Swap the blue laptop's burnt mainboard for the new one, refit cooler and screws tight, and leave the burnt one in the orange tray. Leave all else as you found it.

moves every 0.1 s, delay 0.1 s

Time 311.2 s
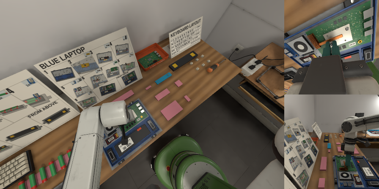C568 R479634264500600500598500519008e483546186 E465568

R500501500500557500500e485474513
R500501501500558500500
R500501501500558500500
R501501501500557500500e495492506
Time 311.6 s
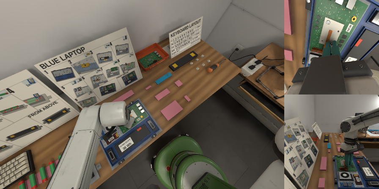C568 R479634263500600500581500441008e478536191 E465568

R501501501500557500500
R501501501500557500500e500502500
R502501500500557500500e500501501
R502501500500557500500e502504497
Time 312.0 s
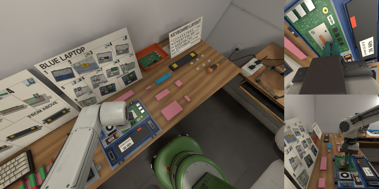C568 R479634264499600500514500401008e477535192 E465568

R502501500500558499500e499499502
R502501500499557499500e499501501
R501501499499557500500e501503498
R501501499500554500500e501502499
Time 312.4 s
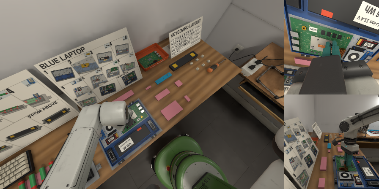C568 R479634264500600500437500422008e477535192 E465568

R501501499500535500500
hold
hold
hold
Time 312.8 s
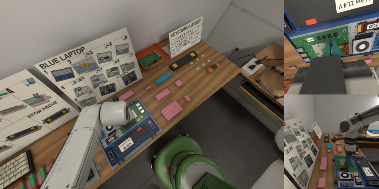C568 R479634264500600500416500445008e477534192 E465568

R500501499499500500515
R500501499499500500505
hold
hold
hold
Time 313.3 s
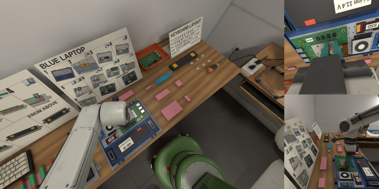C568 R479634264500600500416500446012e477534192 E465568

hold
R501500500500488499500
R501500500500467499500
R500499500500451500500
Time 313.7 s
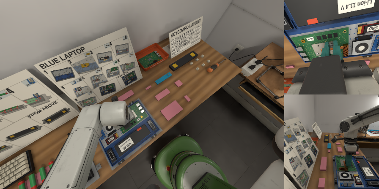C568 R479634264500600500429500430012e478536191 E465568

R500499500500444500500
R500500500500443500500
R500500500500443500500e515527490
R500500500500442501500
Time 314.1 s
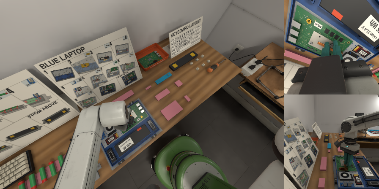C568 R479634264500600500501500400013e483546186 E465568

R500499500500442500500
R500500500499443500500
R500500500499443500500
R500500501500443500500
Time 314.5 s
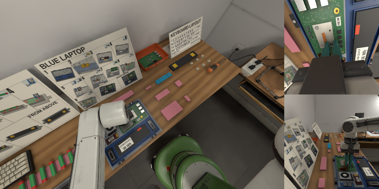C568 R479634264500600500574500432013e490557184 E465568

R500500500500443500500
R500500500500443500500
R500500500500443500500
R500500500500442500500
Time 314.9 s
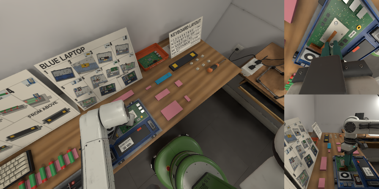C568 R479634264500600501600500508013e498570183 E465568

R501500500499442500500
R501500500499443500500
R500500500500443500500
R500500500500443500500e519524509
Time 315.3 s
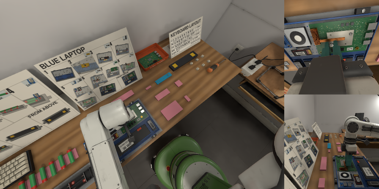C568 R479634264500600500562500578013e508583186 E465568

R500500500500443500500e511514506
R500499500499443500500e503504503
R500499500500443500500e499499500
R500500500500443500500e500500500
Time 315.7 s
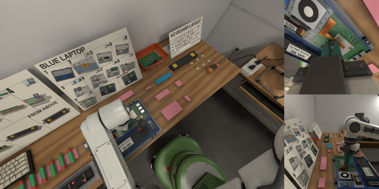C568 R479634264500600500486500599013e511586188 E465568

R500500500500442500500e501502500
R500500500500443500500e496495498
R501501500500444500500e496495498
R500501500500456500500e499498499
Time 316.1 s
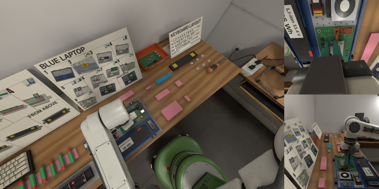C568 R479634264500600500418500558012e510585187 E465568

R500501500500477500500
hold
hold
R500501499500501500487
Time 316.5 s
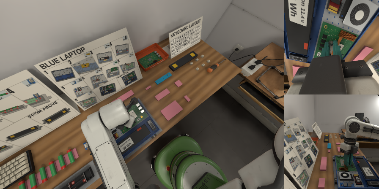C568 R479634264500600500408500540013e510585187 E465568

hold
hold
hold
hold
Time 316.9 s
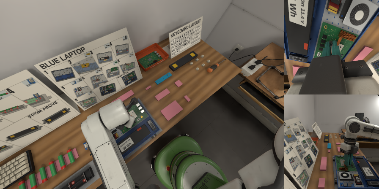C568 R479634264500600500408500540008e510585187 E465568

hold
R500501500500504500500
R500501500500523500500
R500501500499544500500e478474491
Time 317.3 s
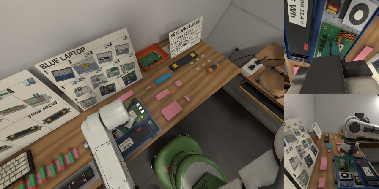C568 R479635264500600500414500551007e509584186 E465568

R500501500499555500500
R501501500500558500500
R502501500500558500500
R502501500499558499500e476468498
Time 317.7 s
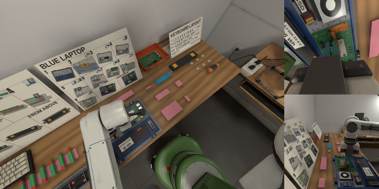C568 R479634264499600501475499597007e500571183 E465568

R502501500499558499500
R503501499499558499500
R503501499499558500500
R502501499499558500500e479469506
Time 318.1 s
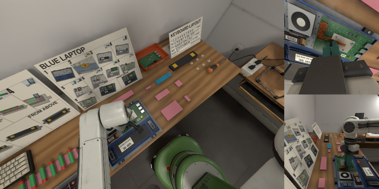C568 R479634264499600501553500585007e491559183 E465568

R502501498499558500500
R501501499499558500500
R500501499499558500500
R500501500499558500500
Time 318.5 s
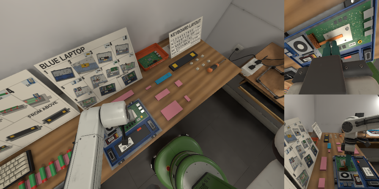C568 R479634263500600500598500519007e484547186 E465568

R500501501500558500500
R500501501500558500500
R500501501500558500500e486474513
R501501501500557500500e491484509
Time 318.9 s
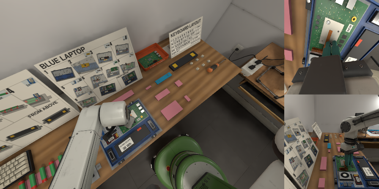C568 R479634263500600500581500441007e478537191 E465568

R501501501500557500500e496493504
R501501501500557500500e499500502
R502501500500558500500e499499503
R502501500500558499500e501503500
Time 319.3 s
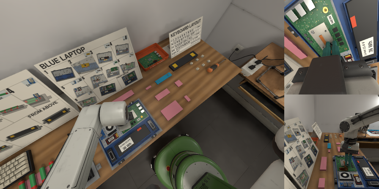C568 R479634264499600500513500401007e477534192 E465568

R503501500499558499500e501504498
R503501499499557499500e501504499
R502501499500557500500e499498502
R502501499500553500500e501501498
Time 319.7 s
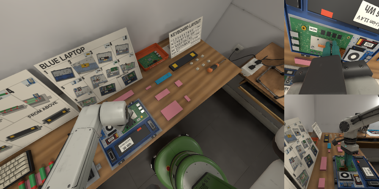C568 R479634264500600501437500422007e477535192 E465568

R501501499499535500500
hold
hold
R500501499500500500500
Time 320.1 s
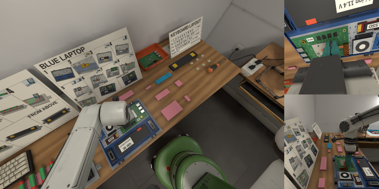C568 R479634264500600500416500445007e477535192 E465568

hold
hold
R500501499499499500514
R500501499499499500505
hold
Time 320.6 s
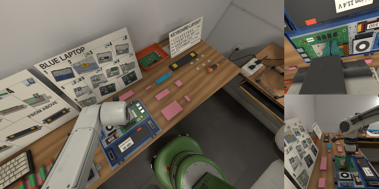C568 R479634264500600500416500446007e477535192 E465568

hold
R502501500
hold
R500500499500488500500
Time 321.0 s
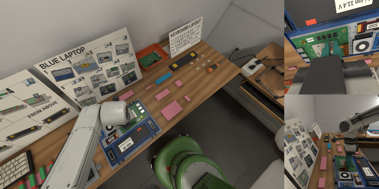C568 R479634264500600500416500445012e477535192 E465568

R500500499500468500500
R500499500500452500500
R500499501500445500500
R500500500500443500500
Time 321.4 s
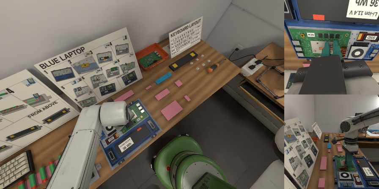C568 R479634264500600500451500413012e481541188 E465568

R500500500500443500500
R500500500500443500500e517529490
R500500500500444500500
R500500500500444500500
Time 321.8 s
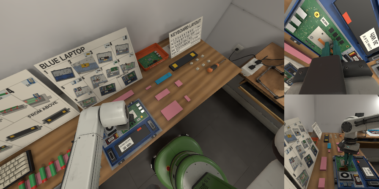C568 R479634264500600500530500405012e487553184 E465568

R500499500499443500500
R500499500499443500500
R500500500500443500500
R500500500500448501500
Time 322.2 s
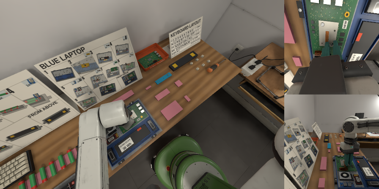C568 R479634264500600500590500456012e495564183 E465568

R501500499500457500500
R501500498500465500500
R501500498500470500500
R501500499499473500500
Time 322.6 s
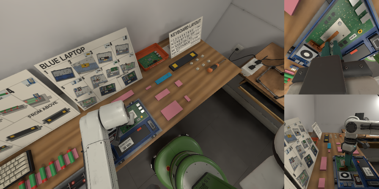C568 R479634263500600500599500514012e501572183 E465568

R501500498499475500500
R502500498500475500500
R502500499500476500500
R502500500500477500500
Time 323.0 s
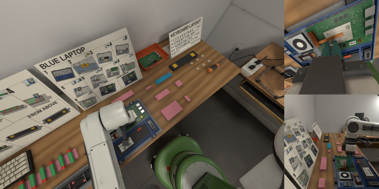C568 R480634262500600500587500549012e506578184 E465568

R502500500500478500500
R502499499500479500500
R502500500500479500500
R502500500500482500500
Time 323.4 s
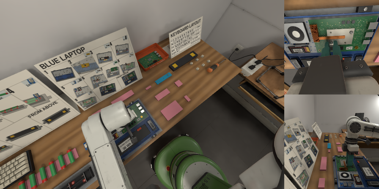C568 R481634262500600500568500574012e510583185 E465568

R502501501500486500500
R501501500500490500500
R501502500500492500500e500500500
R500501500500495500500
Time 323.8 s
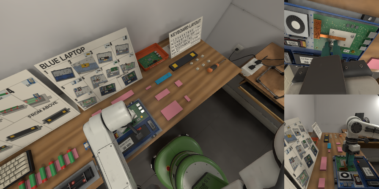C568 R481635262500600500552500585012e512586186 E465568

hold
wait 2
R501500500500500500488
hold
hold
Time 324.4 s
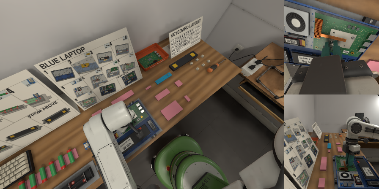C568 R482635262500600500550500587012e512585186 E465568

hold
hold
hold
R499500499500506500500
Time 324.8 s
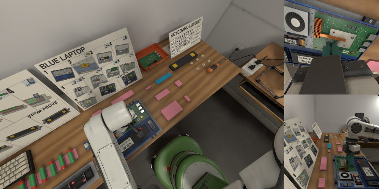C568 R482635263500600500550500587007e512585186 E465568

R499500499500516500500
R498500498500523500500
R498500498500526501500
R498500498500526501500
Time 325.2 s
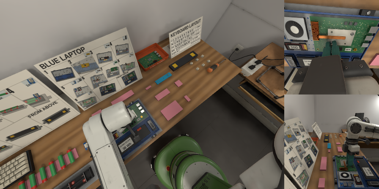C568 R481635262500600501572499570007e508581184 E465568

R498500499499526501500
R498500499499526500500
R498500499500526500500
R498500499500526500500
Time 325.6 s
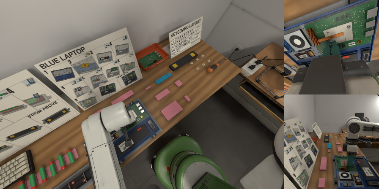C568 R480635262500600500592500540007e504574182 E465568

R498500499500526500500
R498500499500521500500
hold
hold
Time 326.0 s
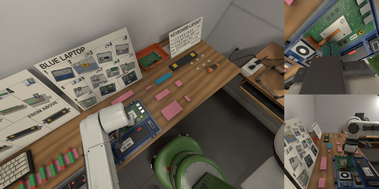C568 R480635261501600500599499513007e500570181 E465568

hold
R500500500500500501515
R500500500500500501506
hold
hold
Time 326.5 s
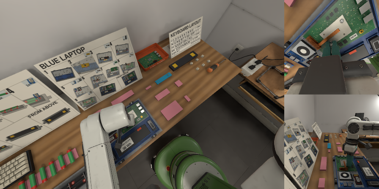C568 R480635261500600500599500512007e500570181 E465568

hold
hold
R500496500
R500489500
R503481504500499500500
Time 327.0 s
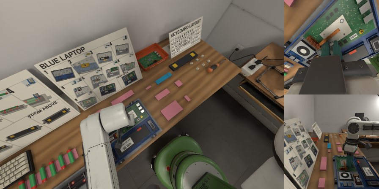C568 R480634261500600500599500513013e500569181 E465568

R509475510500497499500
R518478522500495499500
R528488534500494500500
R534497542500493500500
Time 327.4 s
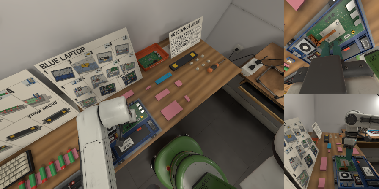C568 R485625267500600500598500518013e495570187 E465568

R536500544500492500500e478514545
R537500545500492500500e473505550
R537500545500492500500e470499554
R537500545500492500500e473498558
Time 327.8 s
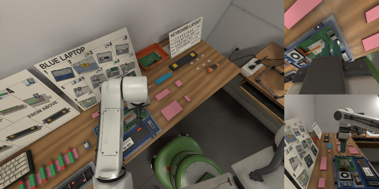C568 R500625286500600500596500528013e485574207 E465568

R536500544500492500500e480501561
R536499544500492500500e486501563
R536500544500492500500e491501564
R537500545501492500500e498504564
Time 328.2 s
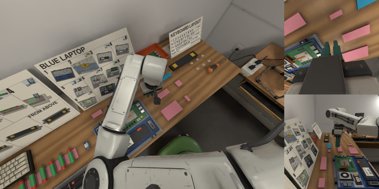C568 R514625304500600499592501539013e478574234 E465568

R537500545501492500500e501500564
R536499544501492499500e507500562
R534499543501492500500e514503557
R533500540500492500500e519508551
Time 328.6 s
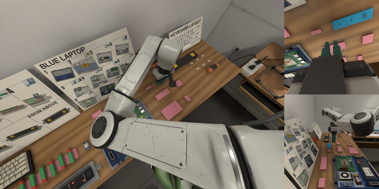C568 R529625323500600500587500550013e481575260 E465568

R531500537500493500500e520506545
R527502533501495500500e519504537
R523506528e517503529
R517511521501499499500
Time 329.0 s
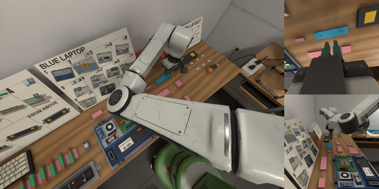C568 R542626337500600500582501557013e489577277 E465568

R510514513
R504515506
R502513502
R501508500
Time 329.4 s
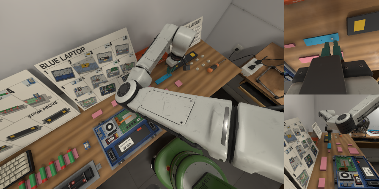C568 R545632342500600500582500558013e492579279 E465568

R500503500
hold
hold
hold
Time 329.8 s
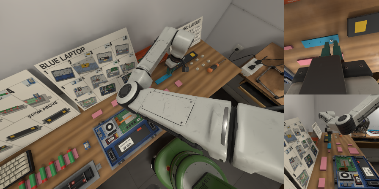C568 R545633342500600500582500558013e493580278 E465568

hold
R500500500
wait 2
R500505500
R500510500
R500512500
R500512500
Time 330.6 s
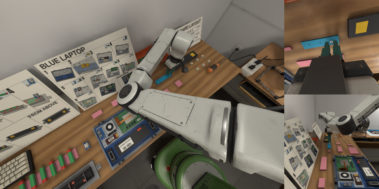C568 R545636343500600500582499558013e493581278 E465568

R500510500
R500507500
hold
hold
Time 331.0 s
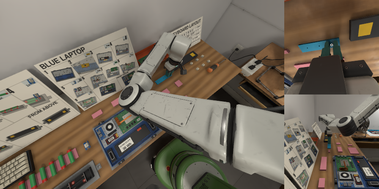C568 R545640343500600500582500558013e494582277 E465568

hold
R500500500500500501487
hold
hold
R500499500
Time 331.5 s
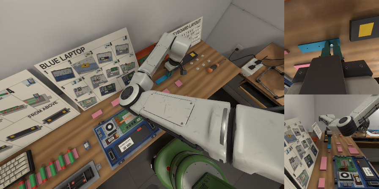C568 R545640343500600500582500558013e494582277 E465568

hold
hold
hold
hold
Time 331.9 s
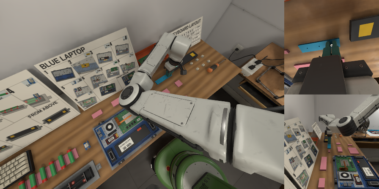C568 R545640343500600500582500558007e494582277 E465568

R500498500
R500496500
R500492500
R500488500500499500500e496494504
R500479500500493500500e496493505
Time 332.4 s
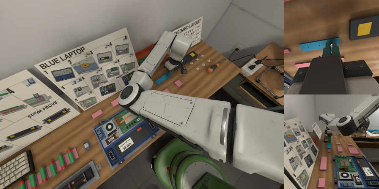C568 R545637343500600500582500558007e493581278 E465568

R500468500500484500500e496491506
R496464493500475499500e488484502
R487468480500468500500e476476491
R478479466499464500500e470477475
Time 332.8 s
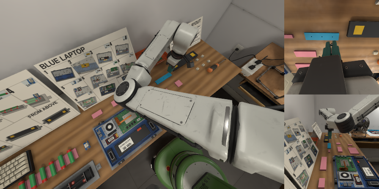C568 R543623339500600501559500581007e488574278 E465568

R473490457499463499500e473489458
R470498452499463499500e475493447
R469501450499463500500e481498440
R469501450499464500500e488502436
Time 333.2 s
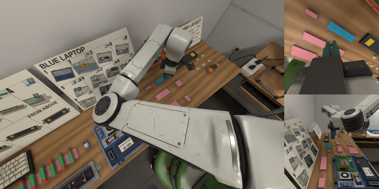C568 R531621321500600500510500600007e478571258 E465568

R469502450500464500500e489495434
R469501450500463500500e494493432
R469501450499463500500e503498429
R470501451499463500500e513503428
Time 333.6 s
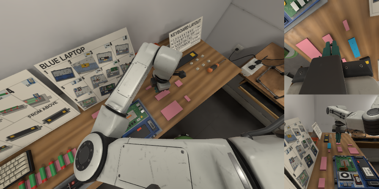C568 R518622300500600500459500591007e476570229 E465568

R470501452499464500500e518501429
R472501455500467500500e522499434
R474501459500470500500
R477503464499476500500
